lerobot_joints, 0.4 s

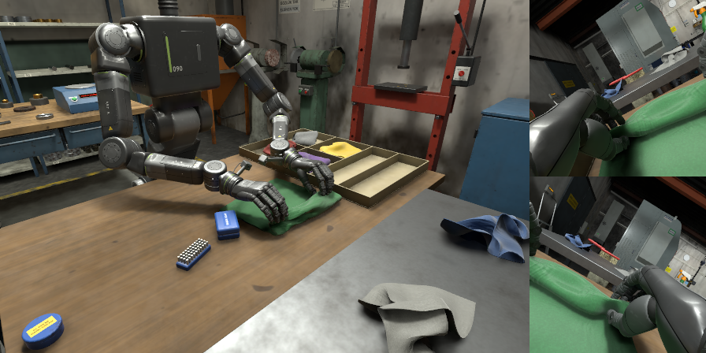R joints 17 15 -38 79 -56 -25 89, 582 -92 835, 67 18 -72, 73 0 68, 14, tips 17 34 123, 21 63 125, 4 63 126, -13 61 121, -27 62 110. L joints 32 24 -65 78 -53 -39 109, 587 84 834, 67 -18 -72, -73 0 -68, 17, tips 15 -31 125, 21 -62 125, 4 -62 125, -12 -62 122, -28 -64 110. Torso joints 370. Base. Camera 1051 -616 1272, -64 64 -42, 71 70 -2
{"right_j1.pos": 17.3, "right_j2.pos": 15.2, "right_j3.pos": -38.2, "right_j4.pos": 79.4, "right_j5.pos": -56.2, "right_j6.pos": -24.6, "right_j7.pos": 89.2, "right_grip.pos": 14, "right_thumb_x.pos": 16.5, "right_thumb_y.pos": 34.2, "right_thumb_z.pos": 123.4, "right_index_x.pos": 20.8, "right_index_y.pos": 63.0, "right_index_z.pos": 125.3, "right_middle_x.pos": 3.8, "right_middle_y.pos": 63.2, "right_middle_z.pos": 125.6, "right_ring_x.pos": -12.7, "right_ring_y.pos": 60.6, "right_ring_z.pos": 121.3, "right_little_x.pos": -27.2, "right_little_y.pos": 61.7, "right_little_z.pos": 109.5, "left_j1.pos": 31.7, "left_j2.pos": 24.0, "left_j3.pos": -64.8, "left_j4.pos": 77.6, "left_j5.pos": -53.2, "left_j6.pos": -39.5, "left_j7.pos": 109.4, "left_grip.pos": 17, "left_thumb_x.pos": 14.6, "left_thumb_y.pos": -30.6, "left_thumb_z.pos": 124.7, "left_index_x.pos": 21.3, "left_index_y.pos": -62.2, "left_index_z.pos": 125.4, "left_middle_x.pos": 3.8, "left_middle_y.pos": -62.5, "left_middle_z.pos": 125.2, "left_ring_x.pos": -12.4, "left_ring_y.pos": -62.0, "left_ring_z.pos": 121.7, "left_little_x.pos": -27.5, "left_little_y.pos": -63.6, "left_little_z.pos": 109.6, "t1.pos": 370.4, "forward.pos": 0.0, "left.pos": 0.0, "turn_left.pos": 0.0}

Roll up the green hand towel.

{"right_j1.pos": 16.7, "right_j2.pos": 18.0, "right_j3.pos": -40.5, "right_j4.pos": 84.8, "right_j5.pos": -48.4, "right_j6.pos": -28.5, "right_j7.pos": 83.8, "right_grip.pos": 32, "right_thumb_x.pos": 14.3, "right_thumb_y.pos": 23.1, "right_thumb_z.pos": 124.4, "right_index_x.pos": 21.1, "right_index_y.pos": 68.4, "right_index_z.pos": 125.3, "right_middle_x.pos": 3.8, "right_middle_y.pos": 68.5, "right_middle_z.pos": 124.9, "right_ring_x.pos": -12.7, "right_ring_y.pos": 68.9, "right_ring_z.pos": 121.7, "right_little_x.pos": -27.2, "right_little_y.pos": 71.2, "right_little_z.pos": 109.5, "left_j1.pos": 30.9, "left_j2.pos": 26.0, "left_j3.pos": -64.9, "left_j4.pos": 83.0, "left_j5.pos": -47.8, "left_j6.pos": -41.6, "left_j7.pos": 104.2, "left_grip.pos": 29, "left_thumb_x.pos": 14.9, "left_thumb_y.pos": -24.9, "left_thumb_z.pos": 124.7, "left_index_x.pos": 21.2, "left_index_y.pos": -68.1, "left_index_z.pos": 125.2, "left_middle_x.pos": 3.8, "left_middle_y.pos": -68.3, "left_middle_z.pos": 125.2, "left_ring_x.pos": -12.4, "left_ring_y.pos": -68.8, "left_ring_z.pos": 121.6, "left_little_x.pos": -27.6, "left_little_y.pos": -70.9, "left_little_z.pos": 109.6, "t1.pos": 370.5, "forward.pos": 0.0, "left.pos": 0.0, "turn_left.pos": 0.0}
